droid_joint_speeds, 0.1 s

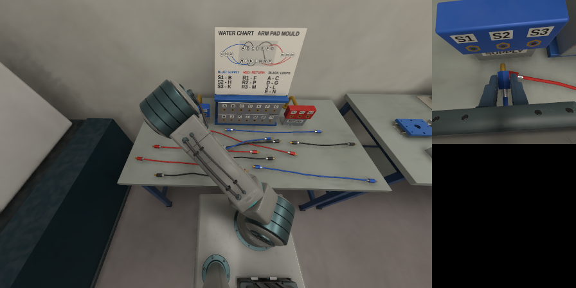R joints -60 46 -35 106 28 6 14, 607 272 899, 57 -1 -82, -2 -100 0, 19. Torso joints 536. Base. Head 0 55. Camera -4 150 1537, 57 0 -82, 0 -100 0

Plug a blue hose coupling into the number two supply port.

[0.05, -0.01, 0.03, -0.01, -0.01, -0.01, -0.02, 1.00, 0.000, 0.000, 0.000, 0.00, 0.00, 0.00]
